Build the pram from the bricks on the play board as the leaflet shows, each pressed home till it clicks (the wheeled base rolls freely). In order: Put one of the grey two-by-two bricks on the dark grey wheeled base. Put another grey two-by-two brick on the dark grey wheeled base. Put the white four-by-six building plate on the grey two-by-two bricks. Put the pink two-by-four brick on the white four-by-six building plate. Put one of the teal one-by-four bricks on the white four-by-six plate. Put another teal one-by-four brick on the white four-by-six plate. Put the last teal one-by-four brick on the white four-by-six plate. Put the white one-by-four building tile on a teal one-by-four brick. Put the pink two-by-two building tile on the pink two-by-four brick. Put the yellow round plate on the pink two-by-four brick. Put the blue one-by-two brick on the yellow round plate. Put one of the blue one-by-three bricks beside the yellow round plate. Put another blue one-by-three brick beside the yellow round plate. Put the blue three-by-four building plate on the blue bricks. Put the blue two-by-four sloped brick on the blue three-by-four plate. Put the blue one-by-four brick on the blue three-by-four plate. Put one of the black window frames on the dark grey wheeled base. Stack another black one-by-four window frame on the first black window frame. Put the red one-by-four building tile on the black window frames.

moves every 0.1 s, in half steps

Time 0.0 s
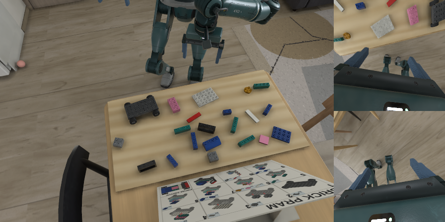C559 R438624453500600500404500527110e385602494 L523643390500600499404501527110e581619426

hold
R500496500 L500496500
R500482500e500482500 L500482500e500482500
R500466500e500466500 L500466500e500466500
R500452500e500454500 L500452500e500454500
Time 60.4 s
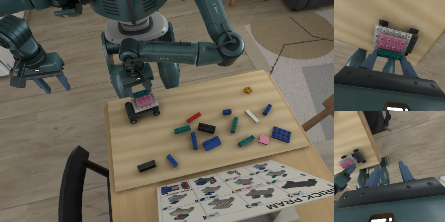C559 R406629349500600500401500485051e338586380 L465666369501600500406501465062e539616373

L501506497
L500504500
hold
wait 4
L502500499
L504500499
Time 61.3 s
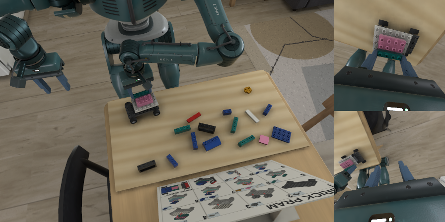C559 R405629349500600500401500485051e338586380 L465667369501600500406501465062e540617373

L504500499
L504502499
L502504499
L500504500
L500506500
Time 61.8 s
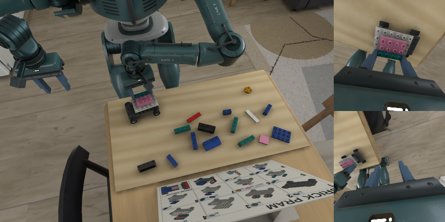C559 R405629349500600500401500485051e338586380 L466667369501600499406501465062e540617374

L500508500
hold
hold
hold
hold
hold
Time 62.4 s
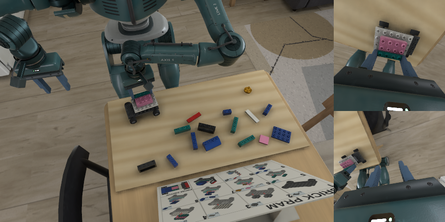C559 R405630349500600500401500485051e338586380 L465668369500600499406500465062e540617374

L502502499
L502496499
L500496500
hold
L498502501
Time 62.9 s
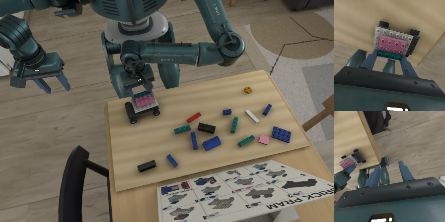C559 R405629349500600500401500485051e338586380 L466667369501600500406501465062e540617374

L500504500
L500508500
L500508500
L500506500
hold
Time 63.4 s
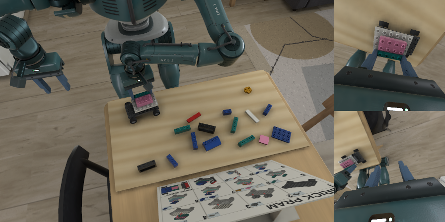C559 R405629349500600500401500485051e338586380 L465668369501600499406501465062e540617374

hold
hold
hold
L502512499
L502516499
L502518499
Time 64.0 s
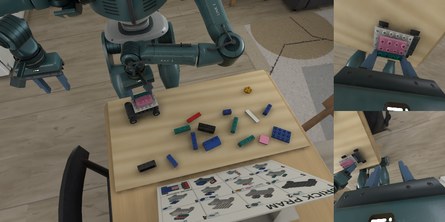C559 R405629349500600500401500485051e338586380 L465669369501600499406500465062e540617374

L502516499
hold
hold
hold
L504510501
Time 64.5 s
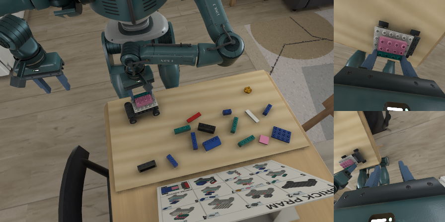C559 R405629349500600500401500485051e338586380 L465669369501600499406500465062e540618374

L504502501
L502500499
L499500498500500500514
L499500498500498500513
hold
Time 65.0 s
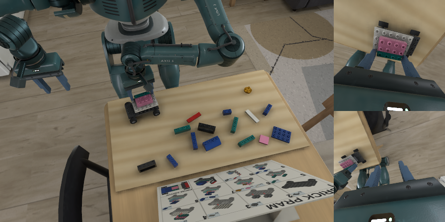C559 R405629349500600500401500485051e338586380 L465669368501600499406500465075e540618374

hold
L501496502
L503480501
L507462496
L522444482500502500500
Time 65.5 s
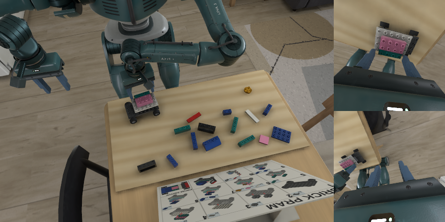C559 R405629349500600500401500485051e338586380 L466664368501600499407500464075e541616374

L541438465500504500504
L561458448500504500500
L572488436502506499497
L576510435502508499500e554484524
L576520437500506500500
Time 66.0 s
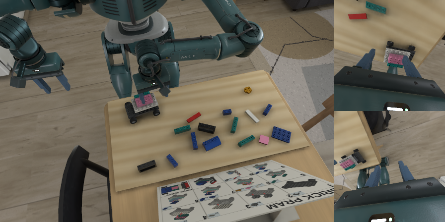C559 R405629349500600500401500485051e338586380 L480656356501600500405501468076e553609377

L577528441497506499500
L576532442499506498500
L571538441500506500500
L562544446500506500500
L544544460
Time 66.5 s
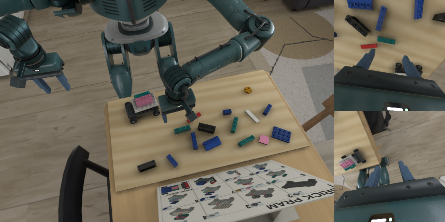C559 R405629349500600500401500485051e338586380 L501666339501600500403500475076e561610383

L526538477
L511524490
hold
hold
hold
hold
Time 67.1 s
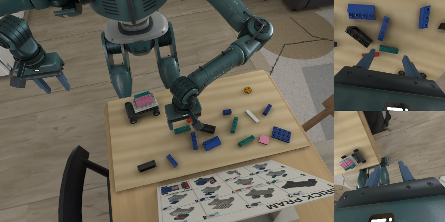C559 R405629349500600500401500485051e338586380 L504671336501600500403501475076e562612384

L501502497500496500500
L503506495500494500500
L503510495500494500500
L501512497
L500526500
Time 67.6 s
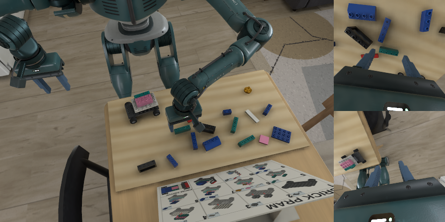C559 R405629349500600500401500485051e338586380 L505673335501600500404501471076e561613384

L499542498
L499544498
L500534500
L500522500
L500512500
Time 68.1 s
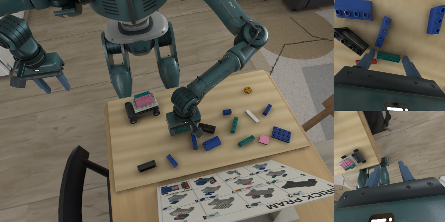C559 R405629349500600500401500485051e338586380 L505682335501600500404501471076e560617384

hold
hold
L500500500500500500475
Le502496499
hold
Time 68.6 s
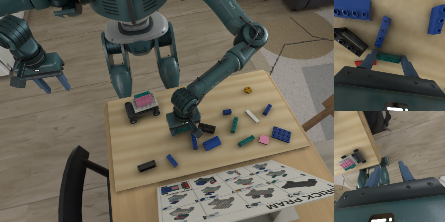C559 R405630349500600500401500485051e338586380 L505683335501600500404501471063e560617384

hold
hold
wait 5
L497484503
L488468508
L470452518
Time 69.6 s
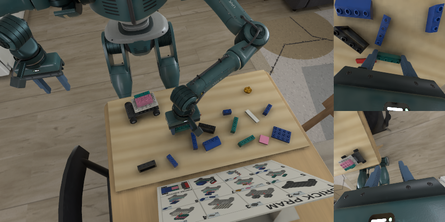C559 R405629349500600500401500485051e338586380 L504679336501600500404501471062e560616384

L450446527500498500500
L435448534500496500500e481482479
L429454540500494500500
L426462543500494500500
L426468543500496500500
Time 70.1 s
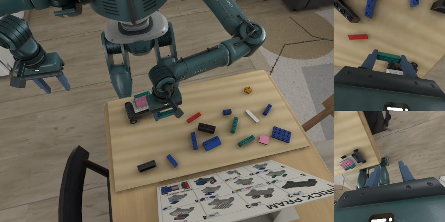C559 R405629349500600500401500485051e338586380 L489668344501600499405501468062e554612379

L425476541500496500500
L427484541500496500500
L445500531
L466514519
L484518508
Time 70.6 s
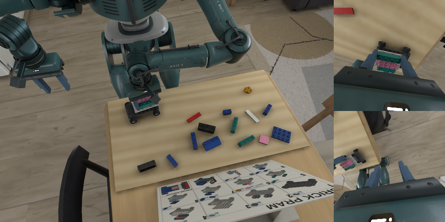C559 R405630349500600500401500485051e338586380 L472664354501600499406501465062e543614374

L494512502501500502500
L499506498
L499504498
hold
hold
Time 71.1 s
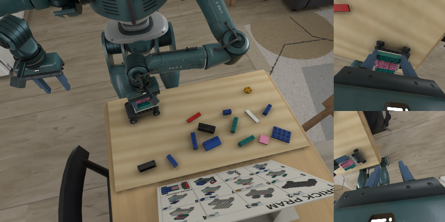C559 R405629349500600500401500485051e338586380 L471666354501600499406500465062e543615374

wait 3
L501502502
L501502504
L501502504
L501502502
L499504503
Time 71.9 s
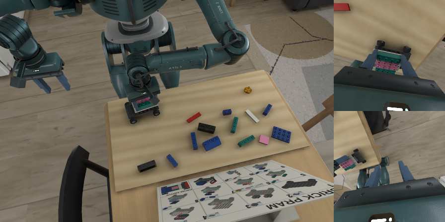C559 R405629349500600500401500485051e338586380 L471667355501600499406500465062e543616374

L498504501
L498506501
L500508500
hold
hold
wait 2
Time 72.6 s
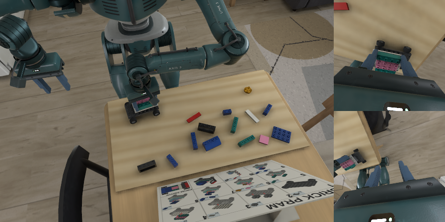C559 R405629349500600500401500485051e338586380 L470668355501600499406500466062e543616375

hold
L501510502
L503514501
L503518501
L500516500
L500516500
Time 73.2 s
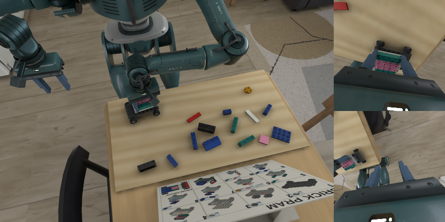C559 R405629349500600500401500485051e338586380 L470668355501600499406500466062e543616375

hold
hold
hold
L503508501
L503502501
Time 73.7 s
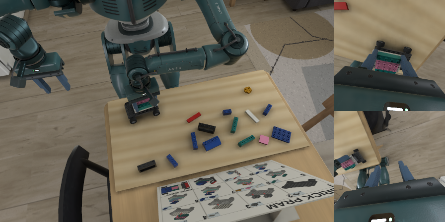C559 R405630349500600500401500485051e338586380 L471668355501600499406501466062e543616375

L501500502
L500498500500500500514
L500498500500500500513
hold
L500500500
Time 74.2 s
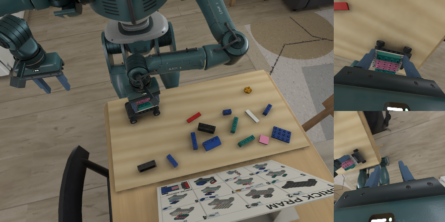C559 R405629349500600500401500485051e338586380 L471668355501600499406501466075e543616375

L500498500
L502482499e503484495
L507462496
L525442487
L549434482500498500500
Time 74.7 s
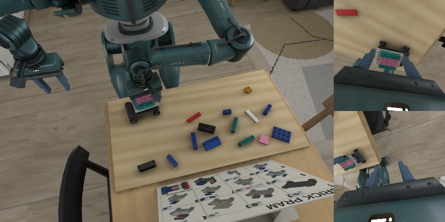C559 R405629349500600500401500485051e338586380 L474659353501600499406500465075e545612374

L573454474
L592484466502498499504
L599506463
L601514467500498500500
L599518470500498500497
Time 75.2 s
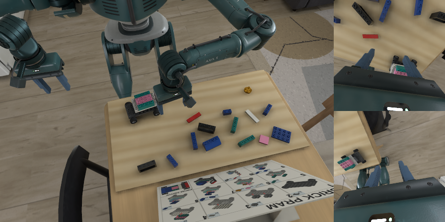C559 R405629349500600500401500485051e338586380 L496656345500600500407500464079e561608382

L599520468500496500500e552494542
L599520468e544490538
L599520470499498498500
L599520468499498498500
L600522465500496500500
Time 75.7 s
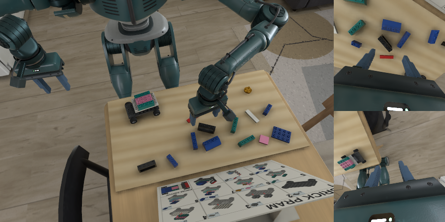C559 R405629349500600500401500485051e338586380 L526662336501600500408500461076e573607392

L601520467
L601520469499498498500
L601520467499498498500
L598524466
L594528467498498501500
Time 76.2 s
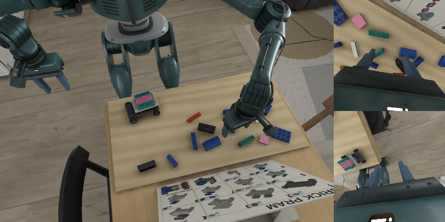C559 R405629349500600500401500485051e338586380 L550667327501600500408501460076e576607397

L585534470e496502495
L558538479499498498500
L533536485
L513522494
hold
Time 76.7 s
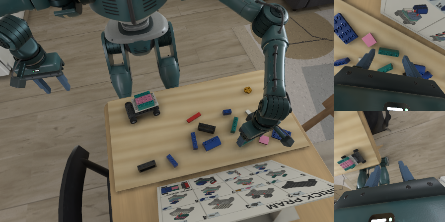C559 R405629349500600500401500485051e338586380 L564676322501600500409501459076e575609396

hold
hold
L500508500500496500500
L502518499500492500500
L502532499
